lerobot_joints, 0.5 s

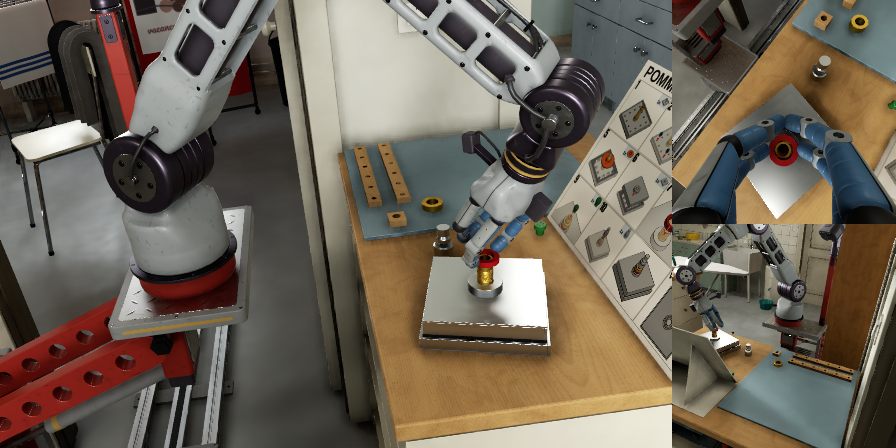R joints 28 34 97 12 75 -70, 725 -181 115, -28 38 -88, 81 58 -1, 0, tips 19 -5 146, 18 8 146, -18 23 147, -18 -25 146. Torso joints 403. Base. Camera 519 -952 600, 2 87 -48, 99 -8 -11
{"j1.pos": 28.4, "j2.pos": 33.7, "j3.pos": 97.2, "j4.pos": 12.0, "j5.pos": 75.0, "j6.pos": -69.6, "grip.pos": 0, "thumb_x.pos": 18.8, "thumb_y.pos": -5.2, "thumb_z.pos": 146.1, "index_x.pos": 18.4, "index_y.pos": 7.8, "index_z.pos": 146.2, "middle_x.pos": -18.4, "middle_y.pos": 23.4, "middle_z.pos": 146.5, "ring_x.pos": -18.4, "ring_y.pos": -25.2, "ring_z.pos": 146.1, "t1.pos": 402.9, "forward.pos": 0.0, "left.pos": 0.0, "turn_left.pos": 0.0}

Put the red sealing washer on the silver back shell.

{"j1.pos": 28.4, "j2.pos": 35.2, "j3.pos": 97.9, "j4.pos": 12.1, "j5.pos": 72.8, "j6.pos": -70.1, "grip.pos": 0, "thumb_x.pos": 18.9, "thumb_y.pos": -2.2, "thumb_z.pos": 144.8, "index_x.pos": 18.4, "index_y.pos": 4.6, "index_z.pos": 145.1, "middle_x.pos": -18.4, "middle_y.pos": 19.0, "middle_z.pos": 145.1, "ring_x.pos": -18.4, "ring_y.pos": -20.8, "ring_z.pos": 145.2, "t1.pos": 402.9, "forward.pos": 0.1, "left.pos": 0.1, "turn_left.pos": 0.0}
